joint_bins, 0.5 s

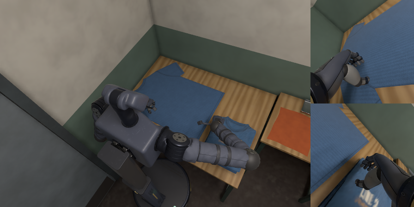R joints 56 63 -98 110 18 -38 70, 464 -257 902, 0 0 -100, 97 25 0, 44, tips 15 18 125, 21 76 125, 4 76 125, -12 77 122, -28 79 109. L joints -19 19 -16 125 -11 -70 41, 379 216 894, 2 -1 -100, -97 -26 -1, 49, tips 15 -15 125, 21 -79 126, 4 -79 125, -12 -80 122, -28 -82 109. Torso joints 853. Base. Camera -196 -456 2243, 38 41 -83, 54 -83 -16

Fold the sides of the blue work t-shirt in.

128 128 128 128 128 128 128 117 128 128 128 128 128 128 128 128 128 128 128 128 128 128 128 105 125 150 128 143 150 112 131 128 128 128 128 128 128 128 128 128 128 128 128 128 128 128 128 128 128 128
